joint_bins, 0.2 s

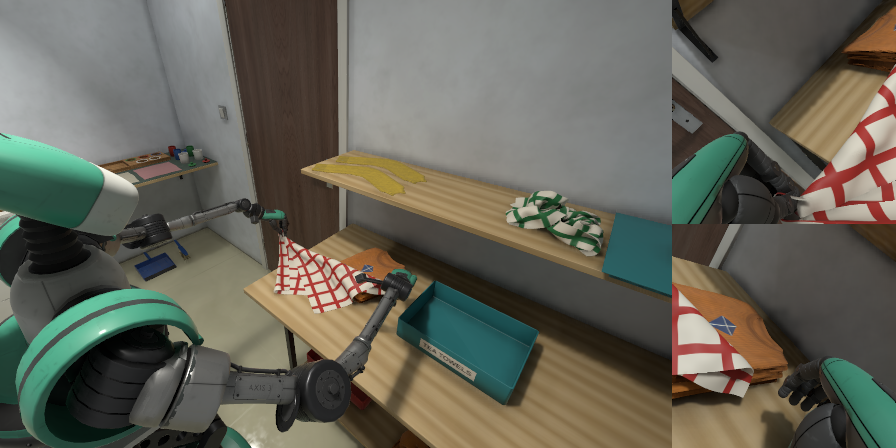R joints 53 30 -38 59 59 -41 -16, 708 -239 94, 24 10 -97, 90 36 26, 56, tips 15 11 125, 21 82 126, 4 82 125, -13 82 122, -28 84 109. L joints 59 37 -45 48 82 -39 -34, 707 327 88, 23 -10 -97, -90 36 -25, 0, tips 14 -42 125, 22 -48 125, 2 -47 126, -13 -47 122, -28 -48 109. Torso joints 279. Base. Camera 45 -592 786, 63 59 -51, 67 -74 -1

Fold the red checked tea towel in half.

127 130 128 133 127 126 131 148 128 128 128 128 128 128 128 128 128 128 128 128 128 128 128 128 128 128 128 128 128 128 1 128 128 128 128 128 128 128 128 128 128 128 128 128 128 128 128 128 128 128
